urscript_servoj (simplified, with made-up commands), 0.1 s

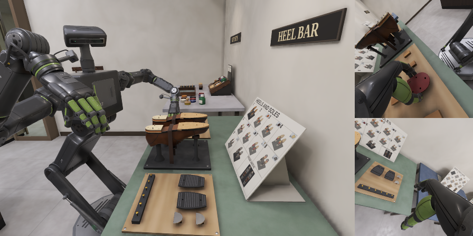R joints 46 76 1 107 79 -103 16, 398 -450 1123, 0 0 -100, 100 0 0, 96, tips 15 -12 123, 21 106 124, 4 106 125, -13 107 122, -28 104 102. L joints 52 92 -75 107 125 -55 -82, 322 368 828, 0 -2 -100, -20 98 -2, 52, tips 15 -12 125, 23 -80 126, 7 -80 125, -10 -40 61, -21 -40 55. Torso joints 380. Base. Camera 771 -802 1285, -31 89 -32, 95 32 -4
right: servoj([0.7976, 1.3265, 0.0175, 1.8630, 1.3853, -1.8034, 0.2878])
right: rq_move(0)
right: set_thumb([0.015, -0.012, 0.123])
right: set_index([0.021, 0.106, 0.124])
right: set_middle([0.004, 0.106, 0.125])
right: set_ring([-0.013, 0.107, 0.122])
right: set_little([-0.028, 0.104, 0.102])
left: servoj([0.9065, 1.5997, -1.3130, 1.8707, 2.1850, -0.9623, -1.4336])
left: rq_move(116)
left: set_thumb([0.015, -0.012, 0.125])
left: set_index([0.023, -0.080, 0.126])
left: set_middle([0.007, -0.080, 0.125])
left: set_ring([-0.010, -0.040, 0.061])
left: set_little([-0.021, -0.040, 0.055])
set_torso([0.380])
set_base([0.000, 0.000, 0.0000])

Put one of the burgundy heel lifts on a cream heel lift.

right: servoj([0.7962, 1.3269, 0.0189, 1.8631, 1.3857, -1.8031, 0.2875])
left: servoj([0.9253, 1.6198, -1.2861, 1.8936, 2.1852, -0.9948, -1.4011])
left: rq_move(155)
left: set_thumb([0.015, -0.018, 0.125])
left: set_index([0.023, -0.077, 0.125])
left: set_middle([0.006, -0.077, 0.125])
left: set_ring([-0.010, -0.041, 0.060])
left: set_little([-0.021, -0.040, 0.054])
